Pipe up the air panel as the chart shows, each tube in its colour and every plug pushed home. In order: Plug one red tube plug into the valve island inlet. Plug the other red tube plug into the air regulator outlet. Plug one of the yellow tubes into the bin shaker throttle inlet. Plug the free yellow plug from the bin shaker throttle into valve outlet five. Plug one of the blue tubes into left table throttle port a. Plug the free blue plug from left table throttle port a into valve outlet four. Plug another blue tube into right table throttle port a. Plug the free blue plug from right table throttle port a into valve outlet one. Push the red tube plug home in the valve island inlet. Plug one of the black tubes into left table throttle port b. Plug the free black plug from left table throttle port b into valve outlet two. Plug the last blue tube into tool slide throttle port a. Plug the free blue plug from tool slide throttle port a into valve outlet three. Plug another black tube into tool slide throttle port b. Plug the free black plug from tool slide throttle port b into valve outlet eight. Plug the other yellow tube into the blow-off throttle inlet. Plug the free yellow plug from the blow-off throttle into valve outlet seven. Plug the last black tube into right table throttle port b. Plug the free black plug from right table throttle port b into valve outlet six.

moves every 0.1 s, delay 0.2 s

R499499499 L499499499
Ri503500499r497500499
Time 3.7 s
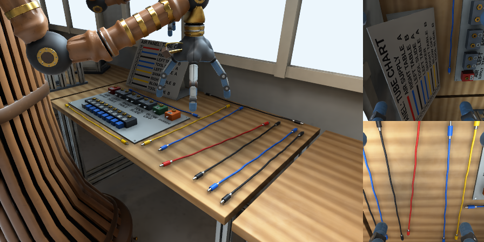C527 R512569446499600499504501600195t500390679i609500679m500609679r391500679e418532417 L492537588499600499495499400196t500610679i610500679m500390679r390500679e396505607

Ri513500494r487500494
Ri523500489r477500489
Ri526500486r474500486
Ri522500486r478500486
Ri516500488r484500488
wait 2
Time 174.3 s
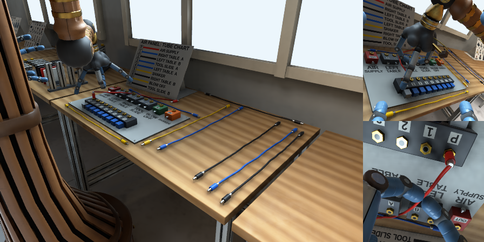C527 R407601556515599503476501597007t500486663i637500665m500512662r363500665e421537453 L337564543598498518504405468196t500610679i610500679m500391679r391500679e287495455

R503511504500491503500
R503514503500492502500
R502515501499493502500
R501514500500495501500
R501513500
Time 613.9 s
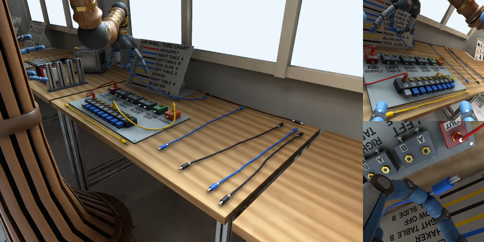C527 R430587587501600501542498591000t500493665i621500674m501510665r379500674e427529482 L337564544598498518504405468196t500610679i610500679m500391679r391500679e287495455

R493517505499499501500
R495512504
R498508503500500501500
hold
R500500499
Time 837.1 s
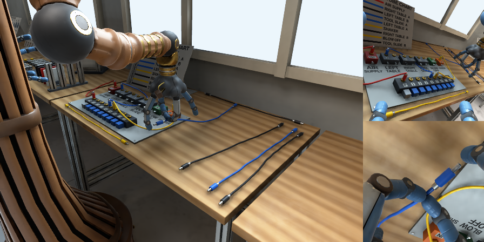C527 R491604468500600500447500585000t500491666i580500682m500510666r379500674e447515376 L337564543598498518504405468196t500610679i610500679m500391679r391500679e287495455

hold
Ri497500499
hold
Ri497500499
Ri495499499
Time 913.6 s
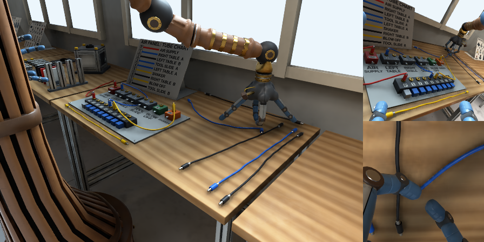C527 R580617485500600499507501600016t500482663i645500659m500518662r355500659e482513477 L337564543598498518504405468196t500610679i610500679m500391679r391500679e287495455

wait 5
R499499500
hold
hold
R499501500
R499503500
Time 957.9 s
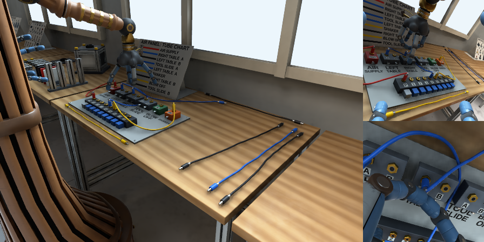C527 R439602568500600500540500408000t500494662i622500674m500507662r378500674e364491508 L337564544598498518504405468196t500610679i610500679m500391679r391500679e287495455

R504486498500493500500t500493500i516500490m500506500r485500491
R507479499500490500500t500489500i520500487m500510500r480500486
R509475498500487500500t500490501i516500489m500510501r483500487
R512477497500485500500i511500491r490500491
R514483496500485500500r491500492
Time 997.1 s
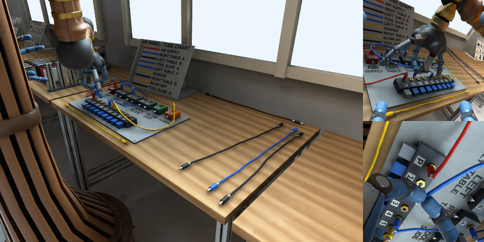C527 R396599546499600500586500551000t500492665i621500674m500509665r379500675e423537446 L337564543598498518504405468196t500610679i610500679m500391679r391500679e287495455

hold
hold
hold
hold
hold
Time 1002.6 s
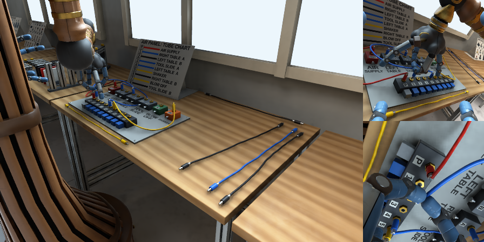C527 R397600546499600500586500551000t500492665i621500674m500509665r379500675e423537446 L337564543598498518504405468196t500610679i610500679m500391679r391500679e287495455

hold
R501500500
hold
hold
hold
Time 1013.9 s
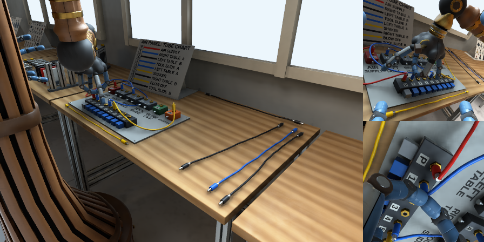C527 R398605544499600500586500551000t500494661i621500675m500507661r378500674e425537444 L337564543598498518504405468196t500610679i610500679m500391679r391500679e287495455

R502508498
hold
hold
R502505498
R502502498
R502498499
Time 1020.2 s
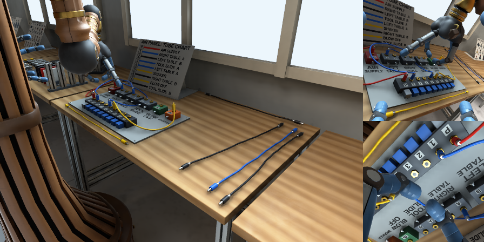C527 R411587534499600500564500576016t500482663i646500657m500517663r354500658e429537436 L337564543598498518504405468196t500610679i610500679m500391679r391500679e287495455

R539497470499487500500
R540498467500487500500e525490465
R540498465500487500500
R540499464499487500500e526485462
R540500464499487500500
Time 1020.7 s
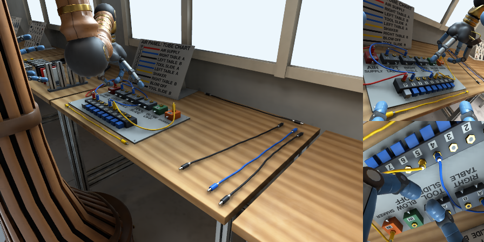C527 R431585516500600500542500591016t500482663i646500657m500518663r354500658e442534417 L337564543598498518504405468196t500610679i610500679m500391679r391500679e287495455

R539501465500486500500
R538501465500486500500e525478462
R536500466500487499500
R535500467500487499500
R533500468499488500500e520474468
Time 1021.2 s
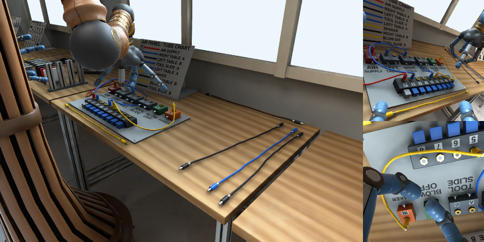C527 R452585497499600500517500599016t500482663i646500657m500518663r354500658e455524396 L337564543598498518504405468196t500610679i610500679m500391679r391500679e287495455

R531501469499489500500
R530503470500490500500
R528505471500491500500e514473472
R517503482500494500500
R506501494
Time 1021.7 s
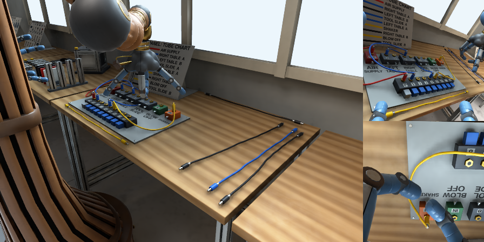C527 R469586479500600499495501600016t500482663i646500657m500518663r354500658e465510378 L337564543598498518504405468196t500610679i610500679m500391679r391500679e287495455

R500500501
hold
hold
hold
R499500501
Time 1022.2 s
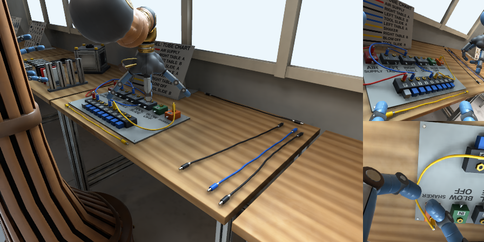C527 R473587476500600499492501600016t500482663i646500657m500518663r354500658e468505374 L337564543598498518504405468196t500610679i610500679m500391679r391500679e287495455

R499500502
hold
hold
hold
R512503486500495500500
R524507472500491500500
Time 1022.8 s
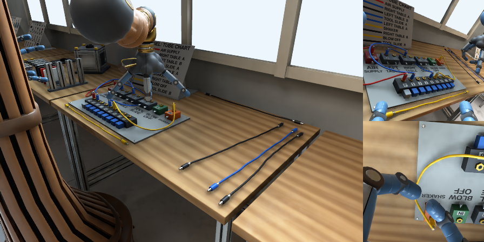C527 R472587476500600499492501600016t500482663i646500657m500518663r354500658e468505374 L337564543598498518504405468196t500610679i610500679m500391679r391500679e287495455

R529509466500490500500e500475474
R529508467500489500500e481488477
R528508469500489500500e470498480
R526509470500490500500e469501485
R524509473500490499500e472502489
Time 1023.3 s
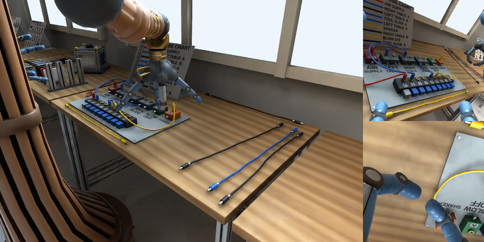C527 R485591461500600499475500597016t500482663i646500657m500518663r354500658e466497364 L337564543598498518504405468196t500610679i610500679m500391679r391500679e287495455

R522509474500490499500e481499491
R520510476499490500500e484500494
R520510478500490499500e489499495
R519510478500493499500e491498495
R518511478499495500500e486503498
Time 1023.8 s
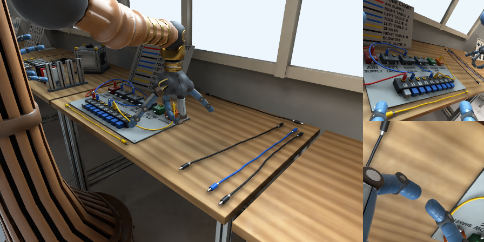C527 R498596447499600500456500590016t500482663i646500657m500518663r354500658e453497358 L337564543598498518504405468196t500610679i610500679m500391679r391500679e287495455

R517511478500496500500
R516512479500496499500e496498497
R516512480500495499500e493502499
R515513481499495499500e489507502
R513513484499496499500
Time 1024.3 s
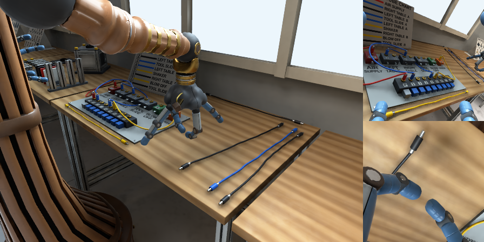C527 R507603434500600500447500585016t500482663i646500657m500518663r354500658e449497357 L337564543598498518504405468196t500610679i610500679m500391679r391500679e287495455

R510513488500496500500
R507513492500496500500
R504513497500497499500
R501513500
R500512500
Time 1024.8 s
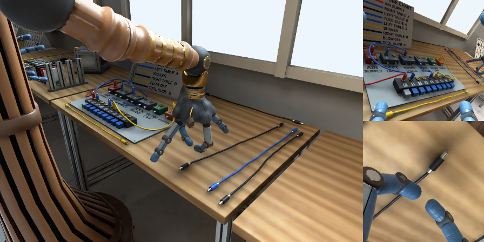C527 R513610426500600500440500580016t500482663i646500657m500518663r354500658e448498357 L337564543598498518504405468196t500610679i610500679m500391679r391500679e287495455

R499512501
R499511501
R500509501
R500506501
R500503501
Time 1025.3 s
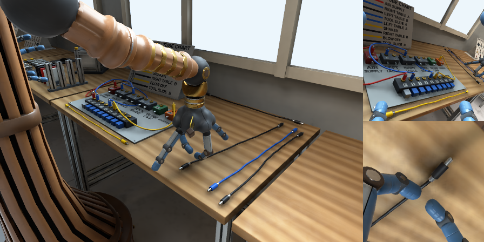C527 R513617426500600500440501580016t500482663i646500657m500518663r354500658e448500359 L337564543598498518504405468196t500610679i610500679m500391679r391500679e287495455

hold
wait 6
R501501501
R501503501
R501505502
R500506502
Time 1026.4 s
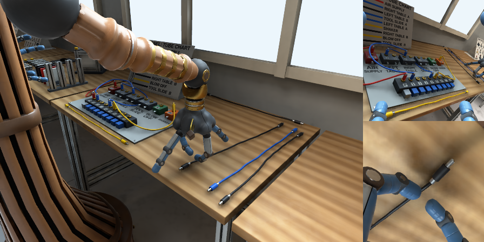C527 R513618426501600500440501580016t500482663i646500657m500518663r354500658e449501360 L337564543598498518504405468196t500610679i610500679m500391679r391500679e287495455

R500506501
R500506500
R500504500
R500503501
R500503501
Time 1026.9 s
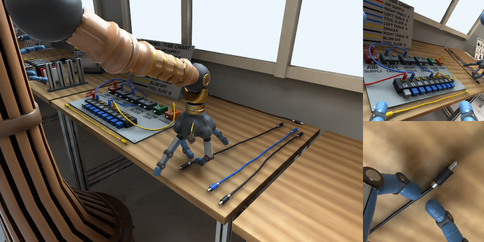C527 R514622426501600500440501580016t500482663i646500657m500518663r354500658e449502362 L337564543598498518504405468196t500610679i610500679m500391679r391500679e287495455

R500503501
R500502501
hold
R500500501
hold
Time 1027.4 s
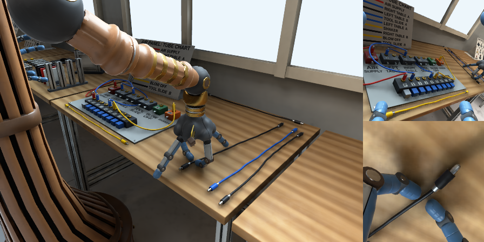C527 R514623426501600500440501580016t500482663i646500657m500518663r354500658e449503362 L337564543598498518504405468196t500610679i610500679m500391679r391500679e287495455

hold
Rt500503500m500497500
Rt500505500m500495500
Rt500505500
Rt500505500m500495500
Rt500505500m500495500
Rt500505500m500495500
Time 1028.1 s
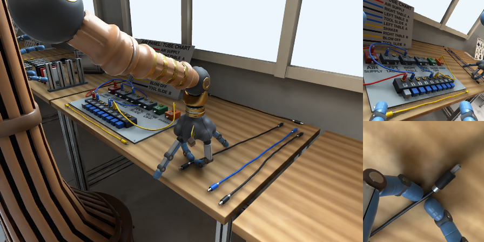C527 R514624426501600500440501580008t500486663i646500657m500514663r354500658e449503362 L337564543598498518504405468196t500610679i610500679m500391679r391500679e287495455

Rt500505500m500495500
Rt500506499m500494500
Rt500507499m500492501
Rt500504496i499500501m500494495r501500501
Rt500507494i493500506m500491493r507500506
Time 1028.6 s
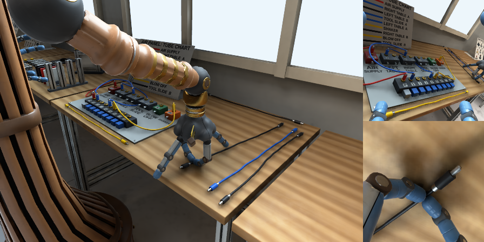C527 R514624426501600500440501580000t500491665i646500657m500510665r354500658e449503362 L337564543598498518504405468196t500610679i610500679m500391679r391500679e287495455

Rt500508493m500490492
Ri492500506r508500506
Ri492500506r508500506
Ri492500506r508500506
R500498501i492500505r508500506
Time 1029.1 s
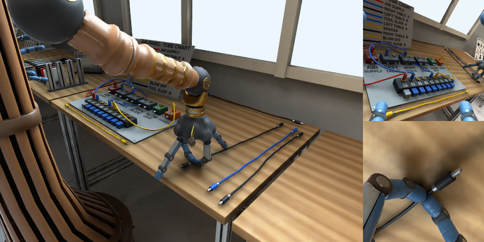C527 R514624426501600500440501580000t500491666i640500663m500510666r360500663e449503362 L337564543598498518504405468196t500610679i610500679m500391679r391500679e287495455

R500497501i492500505r508500505
R500495501i492500505r508500505
R500492501i492500504r508500505
R500490500i493500504r508500505
R499489501r508500504
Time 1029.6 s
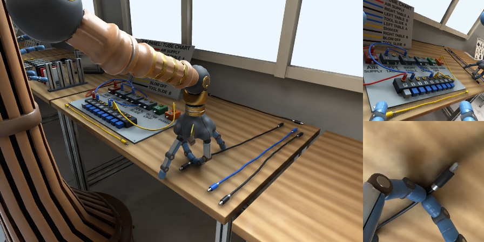C527 R514622426501600500440501580000t500491666i628500671m500510666r369500669e449502362 L337564543598498518504405468196t500610679i610500679m500391679r391500679e287495455

R499489501
R499487503
R499485504
R499484504
R499482505
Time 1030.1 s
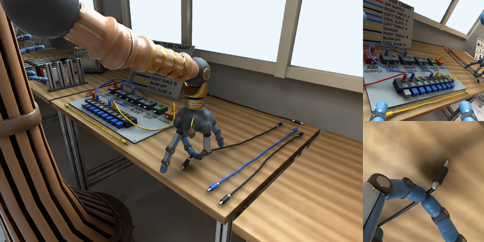C527 R514616427501600500440501580000t500491666i621500675m500510666r379500674e449500360 L337564543598498518504405468196t500610679i610500679m500391679r391500679e287495455

R498481505
R499485505
R500489505
hold
R500498502
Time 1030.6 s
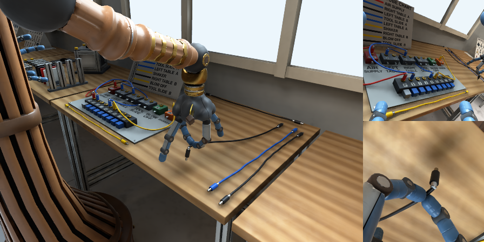C527 R513607429501600499440501580000t500491666i621500675m500510666r379500674e448498357 L337564543598498518504405468196t500610679i610500679m500391679r391500679e287495455

hold
hold
hold
hold
hold
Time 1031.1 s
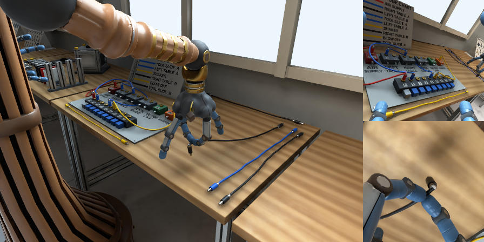C527 R513606429501600499440501580000t500491666i621500675m500510666r379500674e449497357 L337564543598498518504405468196t500610679i610500679m500391679r391500679e287495455

hold
hold
hold
hold
hold
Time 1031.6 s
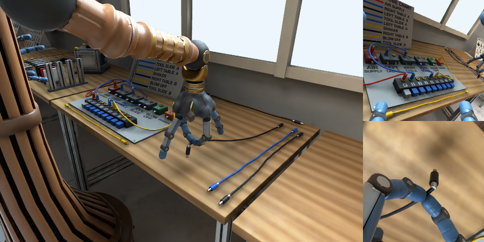C527 R513606429501600500440501580000t500491666i621500675m500510666r379500674e449497357 L337564543598498518504405468196t500610679i610500679m500391679r391500679e287495455

hold
hold
hold
hold
hold
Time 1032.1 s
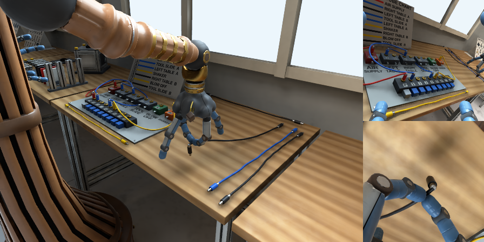C527 R513606429501600500440501580000t500491666i621500675m500510666r379500674e449497357 L337564543598498518504405468196t500610679i610500679m500391679r391500679e287495455

hold
hold
hold
hold
hold
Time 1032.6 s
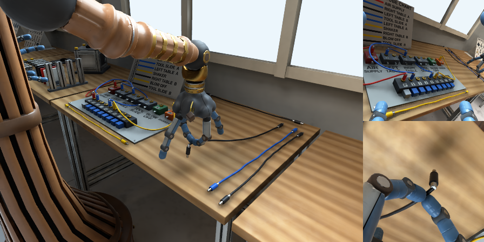C527 R513606429501600500440501580000t500491666i621500675m500510666r379500674e449497357 L337564543598498518504405468196t500610679i610500679m500391679r391500679e287495455

hold
hold
hold
hold
hold
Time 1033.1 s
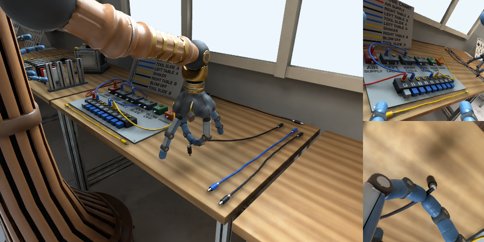C527 R513606429501600500440501580000t500491666i621500675m500510666r379500674e449497357 L337564543598498518504405468196t500610679i610500679m500391679r391500679e287495455

hold
hold
hold
hold
hold
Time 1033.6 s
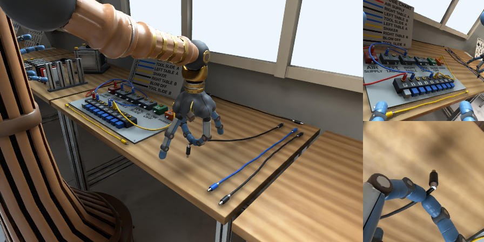C527 R513606429501600500440501580000t500491666i621500675m500510666r379500674e449497357 L337564543598498518504405468196t500610679i610500679m500391679r391500679e287495455

hold
hold
hold
hold
hold
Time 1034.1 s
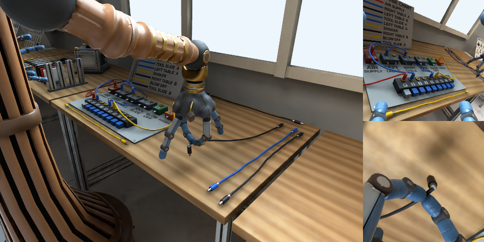C527 R513606429501600500440501580000t500491666i621500675m500510666r379500674e449497357 L337564543598498518504405468196t500610679i610500679m500391679r391500679e287495455

hold
hold
hold
hold
hold
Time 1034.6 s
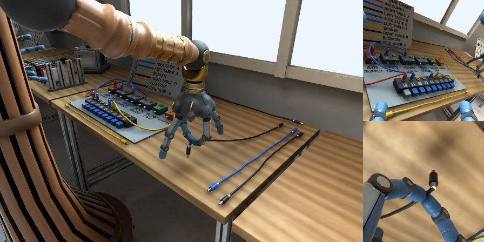C527 R513606429501600500440501580000t500491666i621500675m500510666r379500674e449497357 L337564543598498518504405468196t500610679i610500679m500391679r391500679e287495455

hold
hold
hold
hold
hold
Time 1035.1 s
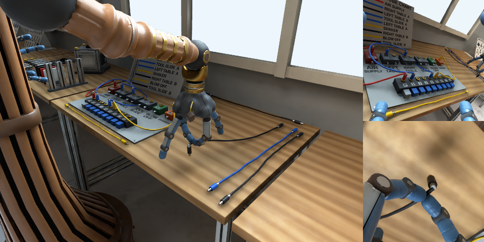C527 R513606429501600500440501580000t500491666i621500675m500510666r379500674e449497357 L337564543598498518504405468196t500610679i610500679m500391679r391500679e287495455

hold
hold
hold
hold
hold
